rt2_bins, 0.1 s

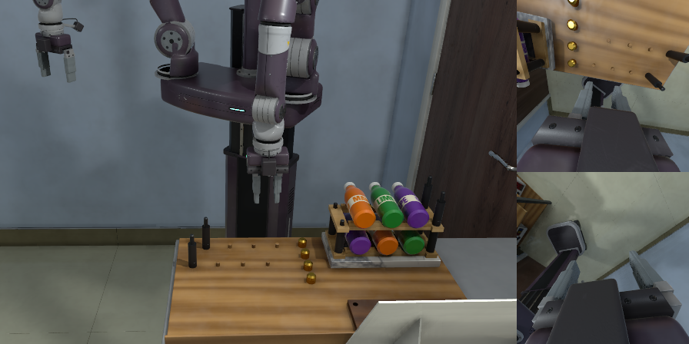R 213 -513 317, 0 0 -100, 0 -100 0, 94. L 301 239 156, -1 2 -100, 52 -85 -2, 38. Base. Camera 1273 692 752, -80 -40 -44, -46 89 4

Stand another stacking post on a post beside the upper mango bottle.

0 128 128 128 128 128 128 0 137 113 124 127 128 127 153 128 128 128
